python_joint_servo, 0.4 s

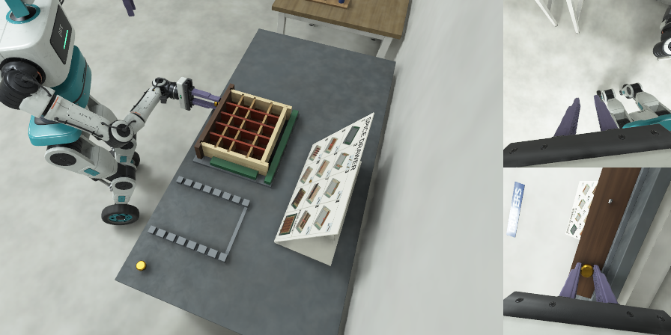R joints 43 10 -75 77 -45 -94 -4, 634 -149 51, 86 -50 1, -8 -15 -98, 29. L joints -39 110 61 125 115 -97 47, 331 301 196, 0 0 -100, -9 -100 0, 34. Torso joints 354. Base. Camera 624 -1028 1021, 9 50 -86, 99 -17 0
right.servo_j([0.757, 0.181, -1.314, 1.350, -0.791, -1.634, -0.066])
right.gripper.move(0.029)
left.servo_j([-0.672, 1.925, 1.064, 2.180, 2.006, -1.691, 0.825])
left.gripper.move(0.034)
torso.move(0.354)
base.move(0.000, 0.000, 0.000)

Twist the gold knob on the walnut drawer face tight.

right.servo_j([0.672, 0.151, -1.184, 1.347, -0.904, -1.567, 0.519])
right.gripper.move(0.026)
